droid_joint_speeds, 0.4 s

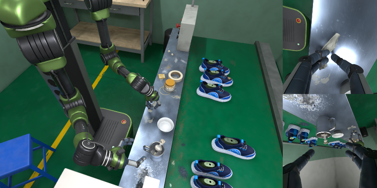R joints 47 -8 120 -129 73 12, 460 -345 937, 47 67 -57, -82 58 0, 79, tips 0 -49 145, 12 48 147, -12 48 146. L joints -36 -6 104 -34 -64 -132, 456 29 768, 12 2 -99, 99 11 12, 3, tips 0 11 145, 12 -9 147, -12 -10 146. Torso joints 606. Camera 573 -612 1680, -19 61 -77, 96 29 -1

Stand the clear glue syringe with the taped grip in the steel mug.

[0.00, 0.00, 0.00, 0.00, 0.00, 0.00, 0.37, 0.000, 0.000, 0.000, 0.000, 0.000, 0.000, 0.000, 0.000, 0.000, -0.11, 0.10, -0.10, -0.18, -0.24, 0.34, 0.96, 0.000, 0.000, 0.000, 0.000, -0.003, 0.001, 0.000, 0.000, 0.000, 0.000]
